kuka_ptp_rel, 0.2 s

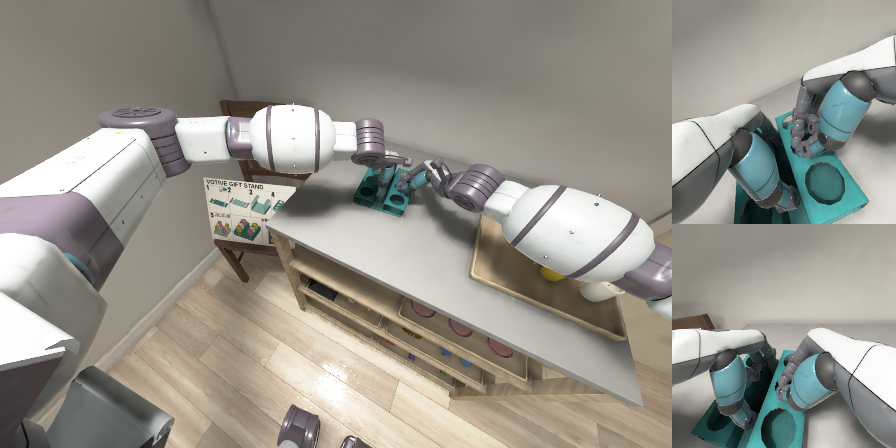R joints 94 40 -83 103 -139 38 -86, 786 37 880, 2 67 -75, 100 -3 0, 0, tips 22 50 152, 25 67 153, 9 55 93. L joints 102 43 -88 104 45 -62 72, 786 81 862, -1 -14 -99, -100 3 0, 54, tips 20 -8 153, 20 -109 155, 9 -54 93. Torso joints 429. Base. Head 22 52. Camera 208 28 1376, 57 23 -79, 38 -93 0

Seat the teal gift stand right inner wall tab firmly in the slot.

R: PTP_REL {A1 -0.05, A2 -0.06, A3 0.01, A4 -0.05, A5 -0.07, A6 -0.01, A7 0.02}
R: GRIP(6.0)
R: SET_thumb({thumb_x -0.9, thumb_y -2.1, thumb_z 0.5})
R: SET_index({index_x -1.0, index_y 1.2, index_z 0.4})
L: GRIP(50.4)
